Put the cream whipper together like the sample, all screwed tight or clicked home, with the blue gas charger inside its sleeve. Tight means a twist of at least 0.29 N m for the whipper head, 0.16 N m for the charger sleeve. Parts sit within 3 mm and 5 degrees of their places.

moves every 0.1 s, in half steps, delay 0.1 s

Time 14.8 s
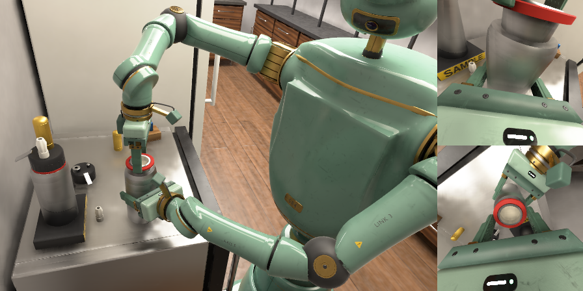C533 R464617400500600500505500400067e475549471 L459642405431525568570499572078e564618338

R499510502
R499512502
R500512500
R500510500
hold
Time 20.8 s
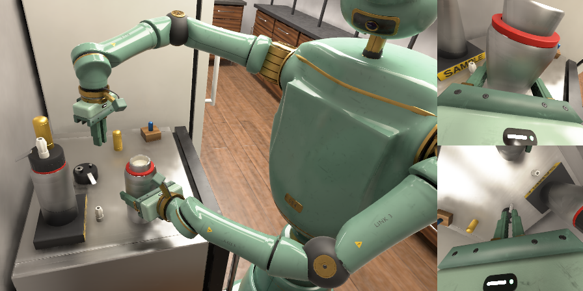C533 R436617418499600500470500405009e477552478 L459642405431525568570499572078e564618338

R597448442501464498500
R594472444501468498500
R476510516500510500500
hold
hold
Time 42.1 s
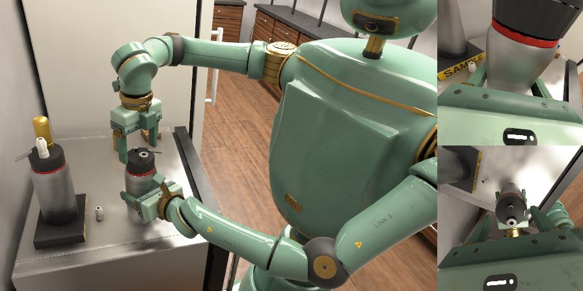C533 R463610401500600500549500587083e474566471 L460642405431525568570499572078e564618338

R502498501499382502500
R500498500500382500500
R500498500500382500500
R500498500500384500500
R502498501500382500500
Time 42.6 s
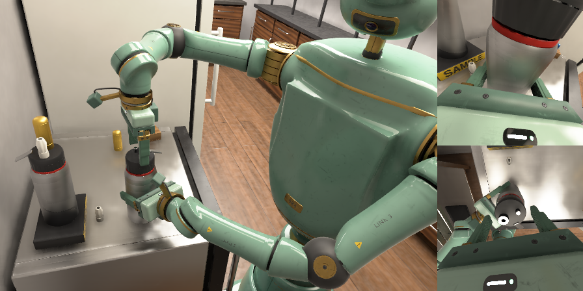C533 R463610400500600499436501577083e474559472 L460642405431525568570499572078e564618338

R503500499500382500500
R503500499499382502500
R503498499499382502500
R502498501500384500500
R500498500502382501500
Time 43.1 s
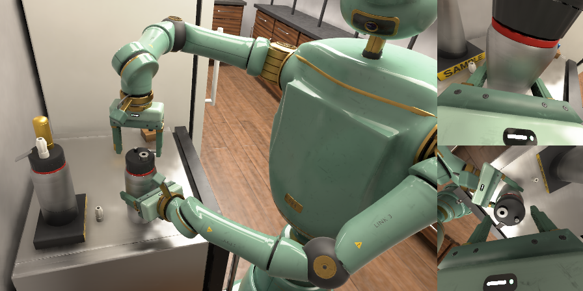C533 R464610400500600500401500488083e475556472 L460642405431525568570499572078e564618338

R500498500500382500500
R500498500500382500500
R502500501500382500500
R503500499500382500500
R502500501502382501500
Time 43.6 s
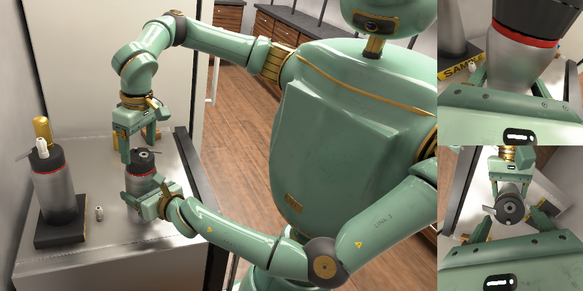C533 R464610400500600500466500406083e475552472 L460642405431525568570499572078e564618338

R502498501502382501500
R502502501500384500500
R500518500500396500500
R500528500500414500500
R501522498500452500500
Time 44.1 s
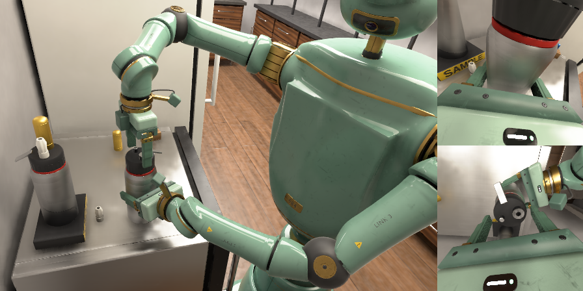C533 R464613400499600500563500422083e476549472 L460642405431525568570499572078e564618338

R503510499
hold
hold
R500498500500500500460
R500498500500500500460
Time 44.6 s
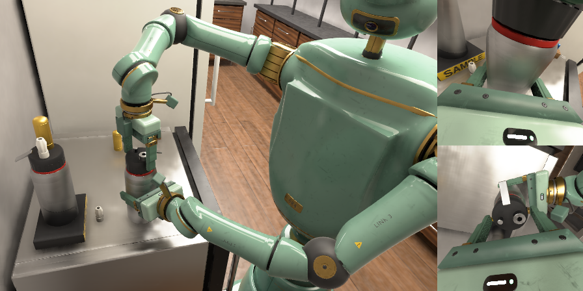C533 R464615400500600500573500431080e475550471 L460642405431525568570499572078e564618338

R502498501502500501490
R502498501500500500490
R502498501500500500490
Le495488492
Le486474480
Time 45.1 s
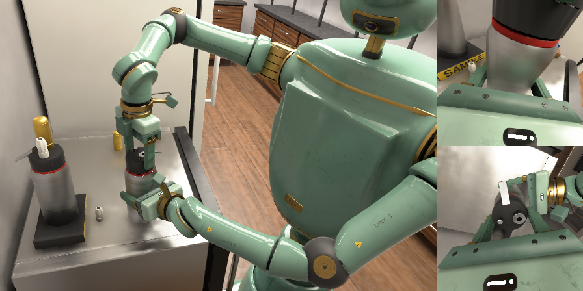C533 R464615400500600500573500431069e475550471 L460642405431525568570499572078e564618337

Le479466473
Le479468473
Le480470479
Le483474485
R500498500500524500500
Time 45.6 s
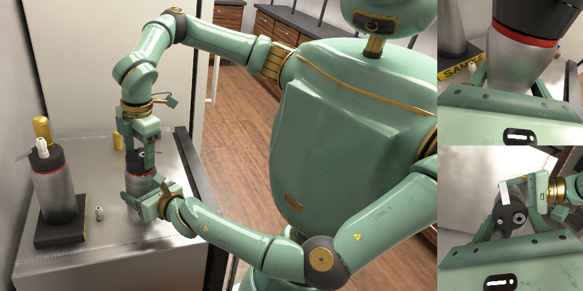C533 R464615400500600500573500431069e475550471 L459642405431524568570499572078e559611332

R500500500500566500500 L500498500500496500500
R502500501500596500500 L500498500500494500500
R502500501500606500500 L500498500500494500500
R502500501500608500500 L500498500500494500500
R503500499498608499500 L500498500498494499500
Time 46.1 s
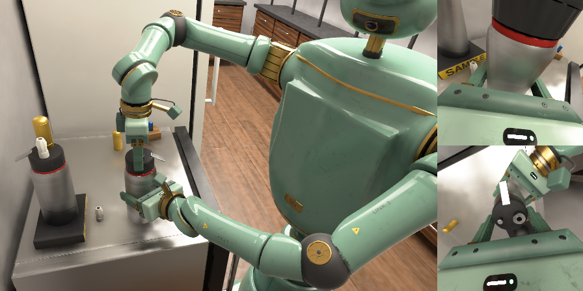C533 R464615400500600501509501400069e475552471 L459642405428524565567499574078e557607330

R503500499498608499500 L500498500498494499500e481468493
R503500499498608499500 L500498500500494500500
R503500499498608499500 L502498501500494500500
R503500499500608500500 L502498501500494500500
R501500498500608500500 L501498503500494500500
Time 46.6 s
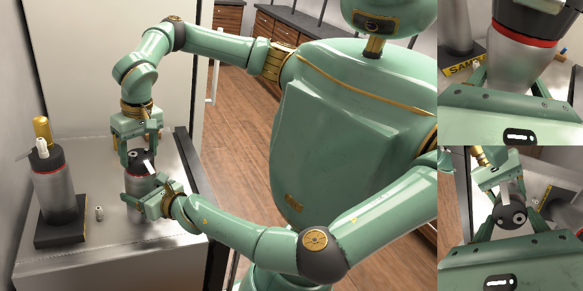C533 R464615400500600501421501439069e475555472 L459642405424524561562499578078e554601329

R501500498499608502500 L501498503500494500500
R501500498497608501500 L503500502498494499500
R501500498497608501500 L503500502498494499500e485474505
R501500498499608502500 L502500504500494500500
R499500497499608502500 L501500503500494500500
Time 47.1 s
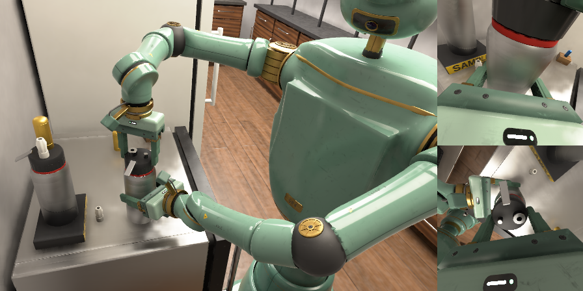C533 R463615400500600500406500535069e474559472 L458642404421525556558499582078e551597329

R498500499499608502500 L503500502500494500500
R498500499500608500500 L503498502500494500500
R498500499499608502500 L503498502500494500500
R500500500499608502500 L504498500500494500500
R500500500499608502500 L504498500500494500500
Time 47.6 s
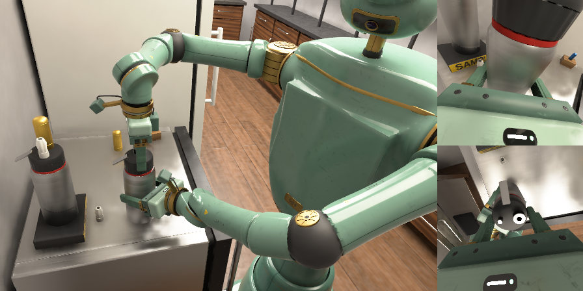C533 R463615400500600500479500598069e474564472 L458642404418525551552499585078e550594330

R500500500500608500500 L504498500500494500500
R498500499500608500500 L503498499500494500500
R498500499499608502500 L503498499500494500500
R498500499499608502500
R500500500497608501500 L504498498500498500500
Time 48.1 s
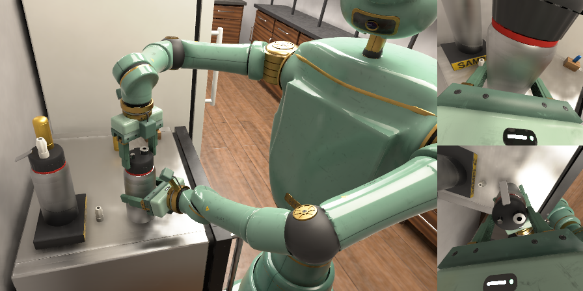C533 R464615401499600500571500570069e474569471 L458642404415525547548499588078e549593332

R500500500497608501500
R500500500499608502500
R499500502500608500500
R499500502500608500500
R502500501500592500500
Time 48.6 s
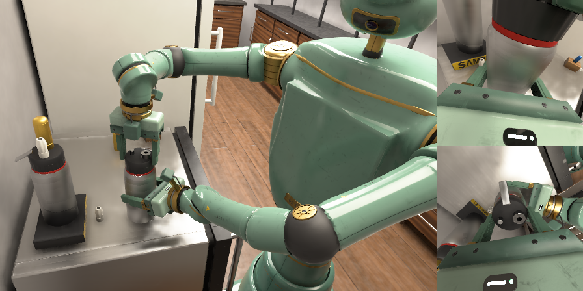C533 R464615401500600500597500477069e475575470 L458642404415525546547499588078e548593332

R502500501500568500500
R502500501500550500500
R502500501499542502500
R503500499500532500500
R503500499500516500500 L501498498
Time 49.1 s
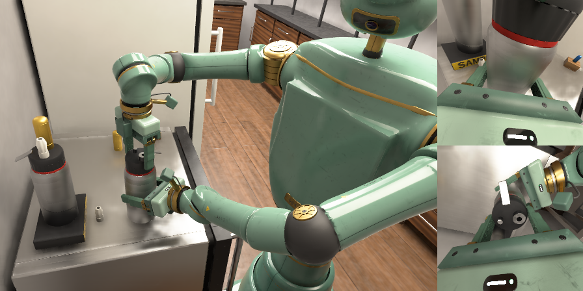C533 R464615400499600500571501430069e475579469 L458642404415525547548499588078e549593332

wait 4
L499496497
hold
hold
R502500501500504500515 L499496497500496500532
hold
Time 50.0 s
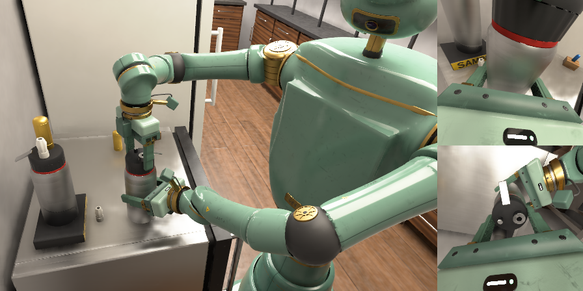C533 R464615400500600500569501428069e475579469 L458642404416525548549499587078e549593331

hold
hold
R500484500 L502500501500498500500
R498458499
R482436494493494500460 L514494497
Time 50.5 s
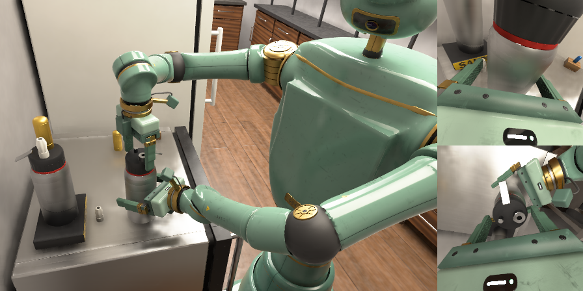C533 R464613400500600500568501427084e475579469 L458642404415525546547499588110e548592331

R456426488481482500460 L534488485
R433438483473474503460 L550484474e512476449
R425462481468470502500 L560482470500502500500
R425504481465466505500 L565476457
R434552482462464510483e513566517 L568470436e539466419
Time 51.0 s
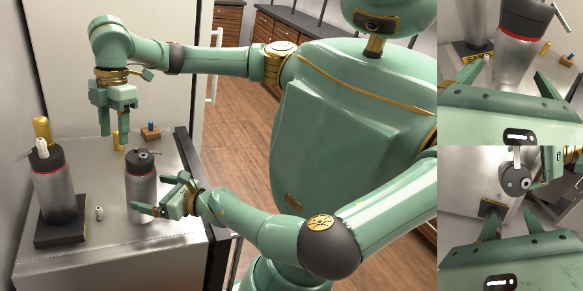C533 R449599397501598479581487443044e474573469 L469638398415525546548499588110e551588322

R449586484459464515500 L559470421500502500500
R465604484455462517500 L537474418
R478610487454462519500 L519480430
R485616491453464524500 L509484445e532484461
R490612494455468525500 L506490466
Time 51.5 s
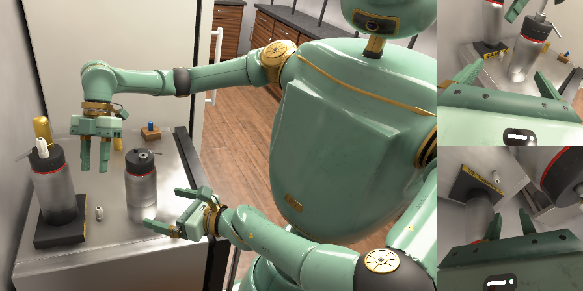C533 R438624392502583444597485482037e481593475 L480632378415525547548499588110e562581302

R496602495458472524500 L504496486
R500584496467480520500
R501562498480488514500
R503538499490494508500
hold
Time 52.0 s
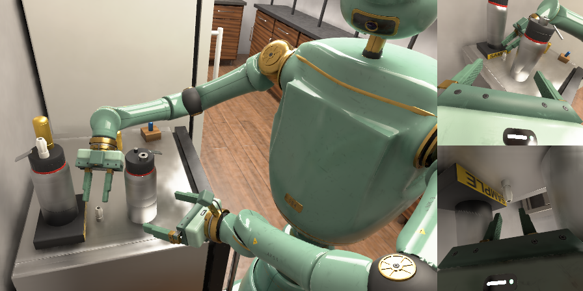C533 R437647391503564423600500504037e492610478 L480631375415525547548499588110e565579299

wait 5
L502500501
hold
hold
hold
R503524502498500499496
R505548503
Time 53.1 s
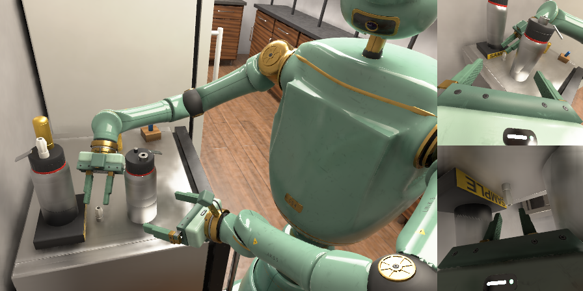C533 R437647391503564423600501504037e492611478 L481631375415525547548499588110e565579299

R505552503 L500500500
R501540503
R500522500
R500506500
hold
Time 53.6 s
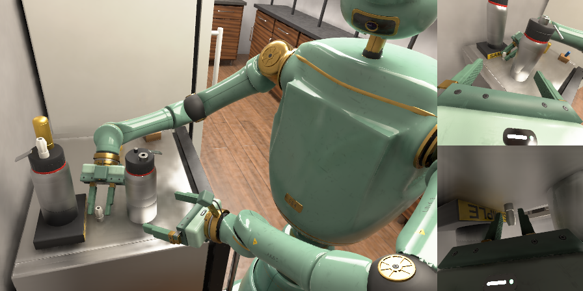C533 R438658392503563422600500504033e494614476 L480631375415525547548499588110e565579299

R502498501500500500467
hold
hold
hold
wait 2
R502468501 L508506533500502500500
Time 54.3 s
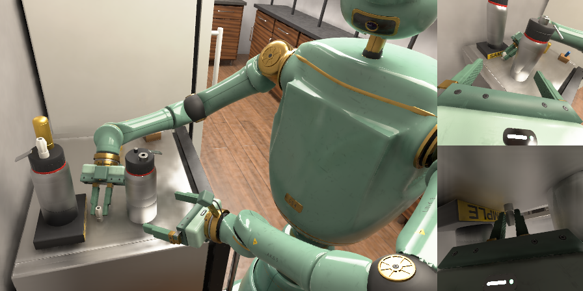C533 R438658392503563422600500504019e494614476 L480631375415525547548499588110e565579299

R502434501 L511514567
R502404504e488474523 L497520584
R503386502 L476522579
R508376502 L466520557e464518557
R511376504 L467514532
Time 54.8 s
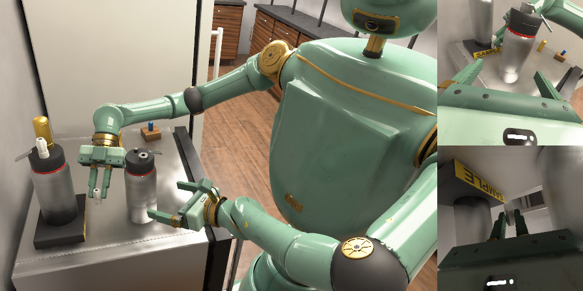C533 R438639392502563423600501504019e492609481 L479635391416525548549499587110e557584310

R515374506 L480506514
R519374507
R525376508
R534382513
R551410521
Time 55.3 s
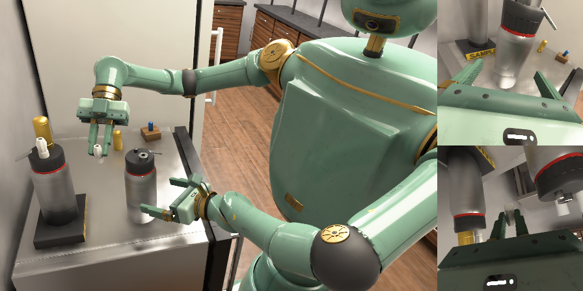C533 R442606394502563423600501504019e486596486 L475637395416525548549499587110e554586315

R564444529
R567494533e530508551
R563534531
R548546521
R530540513
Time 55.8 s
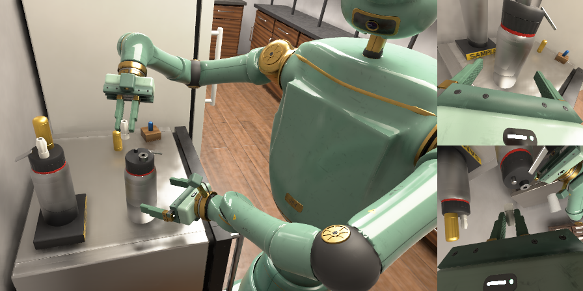C533 R458596401502563422600501504019e491593497 L475637395416525548549499587110e554586315

R513522505
R503508502
hold
hold
hold
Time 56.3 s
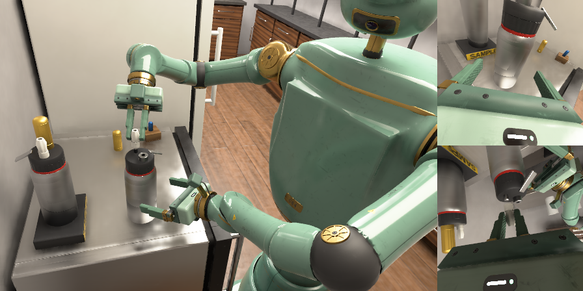C533 R461602403503563422600500504019e495595501 L475637395416525548549499587110e554586315

R499502502
R498508503
R500510504
R501510503
R500512500
R501512498
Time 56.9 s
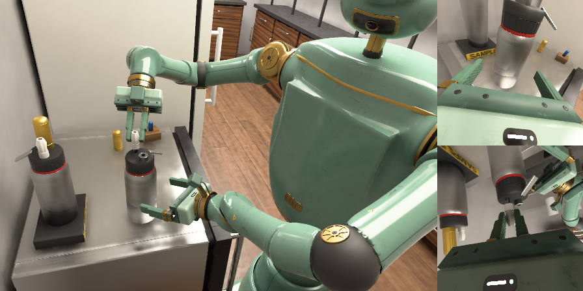C533 R461604403503563422600500504019e496596502 L475637395416525548549499587110e554586315

R501512498
R501514498
R501516498
R501518498
R501518498
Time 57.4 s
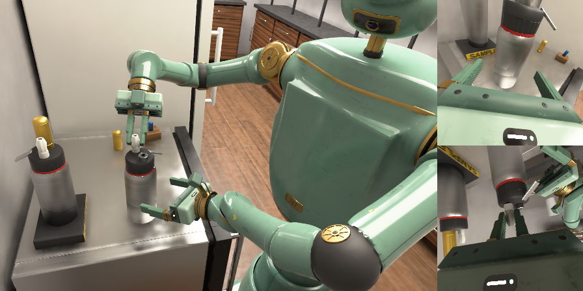C533 R461606403503562422600501504019e497597502 L475637395416525548549499587110e554586315

hold
R501512498
hold
hold
R501508498503500499515 L471508513
R501504498503500499513 L447518527
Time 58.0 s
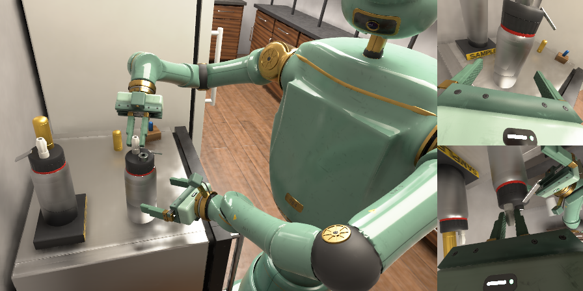C533 R461607403503562422600501504020e497597502 L474637395416525548549499587110e554586315

R498498499 L439520531
R500492500 L448516529e481518556
R502472501 L458512524
R502446504502500501508 L468510518
R502418508507500500500 L482506510
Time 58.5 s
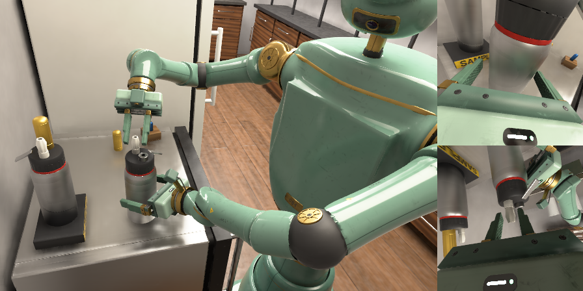C533 R461604403503563422600501504032e496596502 L460642403416525548549499587110e549591328

R501398517514500499500 L495500504500500500460
R497406540521500501500 L501500498500500500460
R492434568522500502500 L501500498500500500460
R489484596522500502500 L501500498500498500490
R488530614525498501500 L501500498500498500490
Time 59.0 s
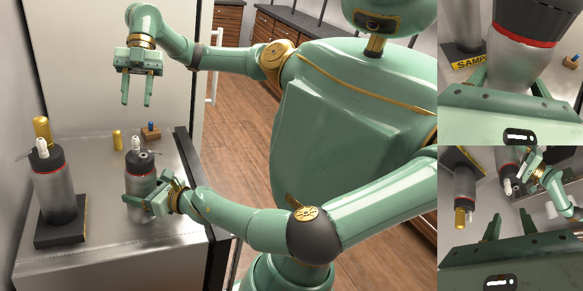C533 R460583414502574433600501504040e490580502 L459642404416525548549499587078e549593331

R489558617528498500500 L502500501500500500490
R491568609528498500500e568372566
R492578604530500501500e562366544
R490584608528502503500
R491588609528500503500
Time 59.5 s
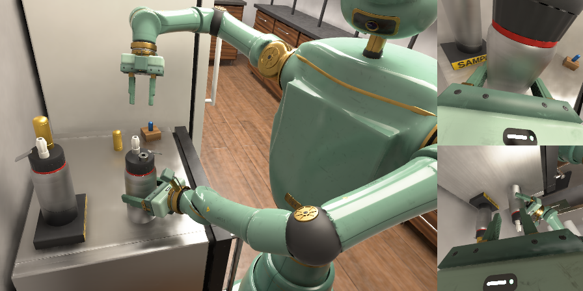C533 R457600444502589454600500504040e506554519 L459642404416525548549499587078e549593331

R491592609530500501500
R489590605530500501500
R488588602530500501500
R488588602530500501500
R488586607531500502500
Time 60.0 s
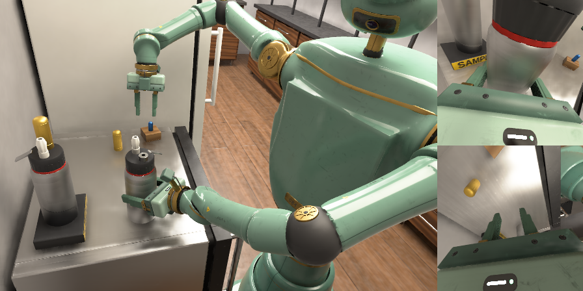C533 R454624473501597478600500504040e511544521 L459642404416525548549499587078e549592331

R490578603530500501500
R492564595525500501500
R493544578518500501500
R495526555512500503500
R498512531
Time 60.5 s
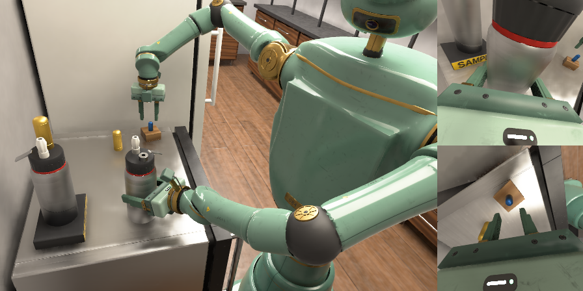C533 R452641497501600498600500504040e508547520 L459642404416525548549499587078e549592331

hold
hold
hold
R504524500500498500496
R506548501
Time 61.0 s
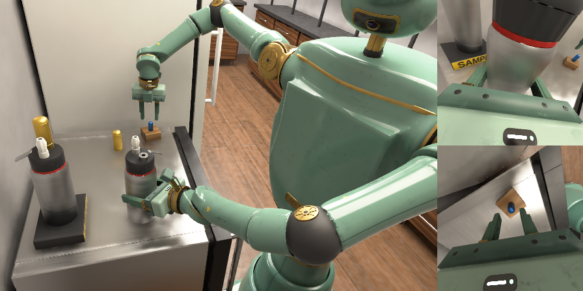C533 R452642500500600500600500505040e508547520 L459642404416525548549499587078e549592331

R504548500
R503534499
R500518500502500501500
hold
hold
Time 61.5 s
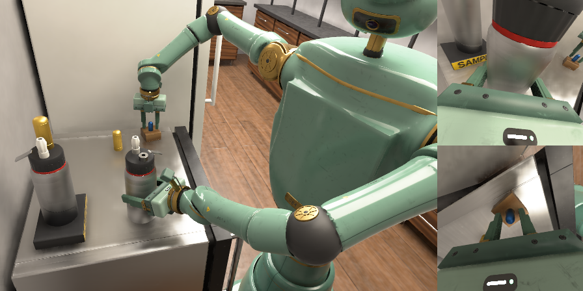C533 R452652500500600500600500505036e506553520 L459642404416525548549499587078e549592331

hold
R503498499500500500464
hold
hold
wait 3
R499474502
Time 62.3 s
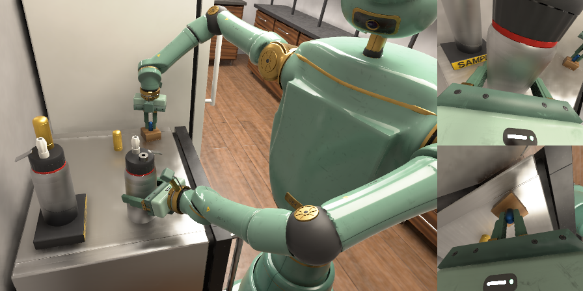C533 R453652500500600501600500505016e506553520 L459642404416525548549499587078e549592331

R500444500
R500416496500494500500
R502400485500484500500e525446501
R504390465498474499500
R508390447498468499500
